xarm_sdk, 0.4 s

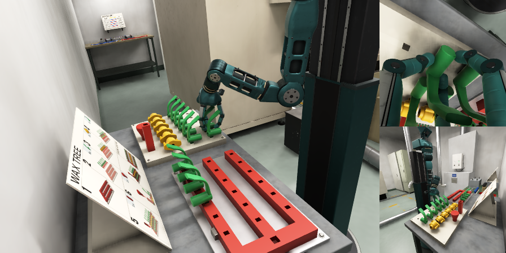R 343 -187 903, 12 4 -99, -1 100 4, 36, tips 0 -23 154, 25 14 155, -23 14 155. Base. Camera 688 685 1369, -26 -86 -44, -93 34 -13
arm.set_servo_cartesian([343.5, -186.6, 903.4, 177.7, 7.1, -179.4])
arm.set_gripper_position(205)
arm.move_thumb(0.0, -22.8, 153.5)
arm.move_index(24.6, 14.2, 155.0)
arm.move_middle(-23.4, 13.5, 154.6)
base.move(0.0, 0.0, 0.0)

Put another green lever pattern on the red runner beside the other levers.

arm.set_servo_cartesian([342.2, -189.0, 943.5, 177.3, 9.6, -181.1])
arm.set_gripper_position(120)
arm.move_thumb(0.0, -6.6, 146.2)
arm.move_index(19.3, 10.8, 153.3)
arm.move_middle(-16.6, 9.6, 152.2)
